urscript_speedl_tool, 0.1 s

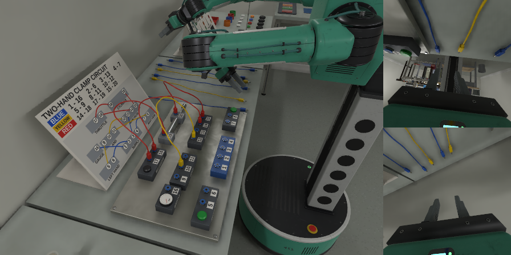R -131 458 1232, -69 66 30, -49 -12 -87, 39. L 209 594 968, 69 65 -33, 43 0 90, 38. Base. Camera 684, 0 65 76, 100 1 0

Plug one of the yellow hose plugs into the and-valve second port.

speedl(in_tool([-0.024, 0.014, 0.016, -0.09, -0.23, -0.46]), a=5) # right
rq_move(165) # right
speedl(in_tool([0.066, 0.074, 0.041, 0.00, -0.20, 0.01]), a=5) # left
rq_move(167) # left
set_base([0.000, 0.000, 0.00])
